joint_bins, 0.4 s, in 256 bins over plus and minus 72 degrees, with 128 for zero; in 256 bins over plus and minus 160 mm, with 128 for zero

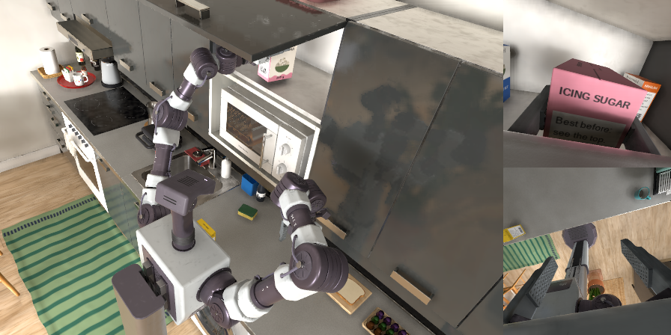R joints -12 146 61 117 -84 63 160, 330 -211 579, 0 0 -100, 0 -100 0, 104. L joints 147 32 -83 55 -54 -10 106, 647 257 1017, 98 -15 13, -15 -99 0, 70. Torso joints 923. Camera -297 -600 1459, 55 55 -63, 75 -66 9

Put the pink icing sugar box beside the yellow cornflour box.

127 128 127 127 128 127 127 255 132 148 142 141 118 163 128 137 129
